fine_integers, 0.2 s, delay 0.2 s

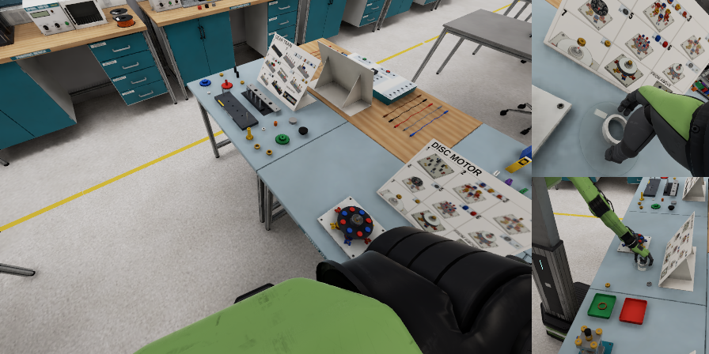R 93 -602 19, 0 0 -100, 9 -100 0, 72, tips 15 3 124, 24 90 125, 7 90 125, -10 40 66. Base. Head -22 56. Camera 116 -27 815, 52 -21 -83, -38 -93 0
9272,-60183,1935,-31368,-1455,-51,7238,1472,277,12415,2381,9035,12526,683,8996,12518,-1001,3982,6623,0,0,0,-3846,9776

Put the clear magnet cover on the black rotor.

9270,-60203,1811,-31370,-1455,-48,6044,1472,927,12415,2381,8535,12526,583,8546,12518,-1001,4025,6580,2,0,-6,-3872,9776
